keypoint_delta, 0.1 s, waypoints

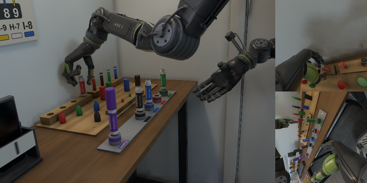R 199 212 744, -67 -8 -74, -49 79 37, 96, tips 15 -12 123, 21 106 124, 4 106 125, -13 107 122, -28 104 102. L -206 221 842, 0 100 0, 100 0 -7, 34, tips 15 -22 125, 24 -72 125, 7 -71 125, -10 -40 66, -21 -39 59. Camera 1045, -2 30 95, 100 6 0

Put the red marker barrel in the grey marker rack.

R500500500502501498501500499t500500500 L500502499495501502504501500t500497500i500503500m500502500r500500500l500500500
